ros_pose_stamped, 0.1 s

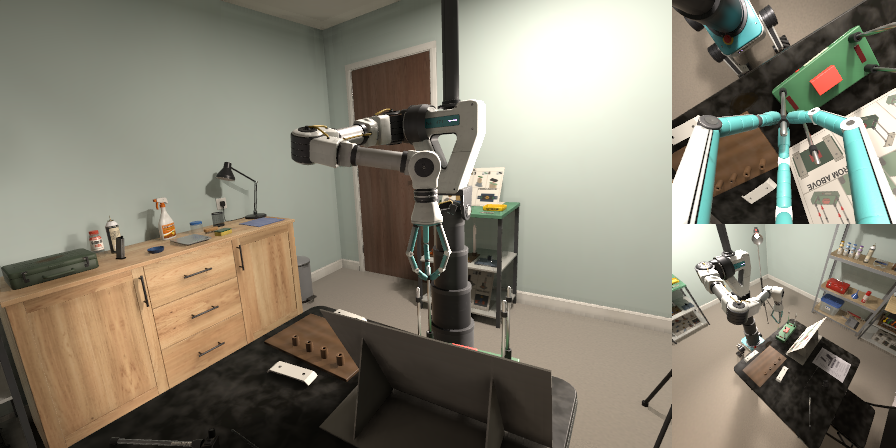R 356 82 952, 0 1 -100, 87 50 1, 9, tips 0 -11 198, 9 5 199, -10 6 198. Camera 1170 476 1307, -74 -64 -22, -64 76 -8
pose: {position: {x: 0.3559, y: 0.0820, z: 0.9516}, orientation: {x: -0.500, y: -0.866, z: -0.004, w: 0.001}}
gripper: {position: 0.0089}
thumb: {thumb_x: 0.0000, thumb_y: -0.0111, thumb_z: 0.1984}
index: {index_x: 0.0089, index_y: 0.0052, index_z: 0.1987}
middle: {middle_x: -0.0097, middle_y: 0.0055, middle_z: 0.1983}

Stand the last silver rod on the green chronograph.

pose: {position: {x: 0.3555, y: 0.0824, z: 0.9444}, orientation: {x: -0.500, y: -0.866, z: -0.004, w: 0.001}}
gripper: {position: 0.0000}
thumb: {thumb_x: 0.0000, thumb_y: -0.0011, thumb_z: 0.1951}
index: {index_x: -0.0052, index_y: -0.0036, index_z: 0.1927}
middle: {middle_x: 0.0040, middle_y: -0.0017, middle_z: 0.1925}
